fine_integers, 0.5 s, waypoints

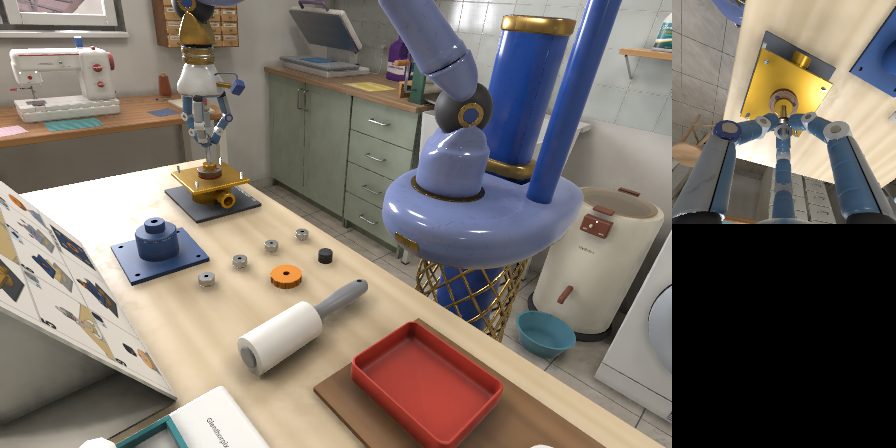R 449 -347 144, 0 0 -100, 99 -12 0, 15, tips 0 -16 146, 13 7 146, -14 7 147. Base. Camera 801 448 410, -60 -64 -48, -75 65 6
44949,-34697,14354,-23447,-20853,-19,1491,0,-1572,14637,1269,737,14586,-1428,715,14670,0,0,0

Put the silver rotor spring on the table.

44957,-34701,15670,-23470,-20871,-72,20,0,-792,14263,240,311,14041,-254,-23,13990,0,10,1
